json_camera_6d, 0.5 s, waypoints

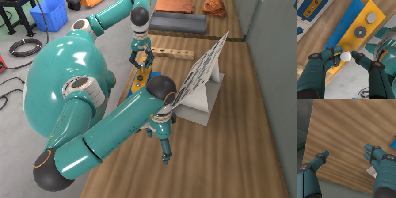R 33 146 657, 1 71 70, -33 -66 67, 86, tips 0 -52 145, 12 51 147, -12 51 147. L -29 -159 987, 2 70 71, -92 29 -26, 21, tips 0 20 146, 12 -19 146, -12 -17 146. Base. Camera 784, -1 -70 -71
{"right": {"position": [0.033, 0.146, 0.657], "rotation": [-0.943, 0.244, -0.227, -0.333, -0.659, 0.675], "gripper": 0.086, "thumb": [0.000, -0.052, 0.145], "index": [0.012, 0.051, 0.147], "middle": [-0.012, 0.051, 0.147]}, "left": {"position": [-0.029, -0.159, 0.987], "rotation": [0.391, 0.648, -0.654, -0.920, 0.293, -0.260], "gripper": 0.021, "thumb": [0.000, 0.020, 0.146], "index": [0.012, -0.019, 0.146], "middle": [-0.012, -0.017, 0.146]}, "base": [0.000, 0.000, 0.000]}

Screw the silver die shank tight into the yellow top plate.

{"right": {"position": [0.034, 0.146, 0.657], "rotation": [-0.943, 0.244, -0.227, -0.333, -0.659, 0.674], "gripper": 0.087, "thumb": [0.000, -0.052, 0.145], "index": [0.012, 0.051, 0.147], "middle": [-0.012, 0.051, 0.147]}, "left": {"position": [-0.029, -0.167, 0.979], "rotation": [0.391, 0.646, -0.656, -0.920, 0.296, -0.256], "gripper": 0.056, "thumb": [0.000, 0.038, 0.146], "index": [0.012, -0.035, 0.146], "middle": [-0.012, -0.036, 0.146]}, "base": [0.000, 0.000, 0.000]}
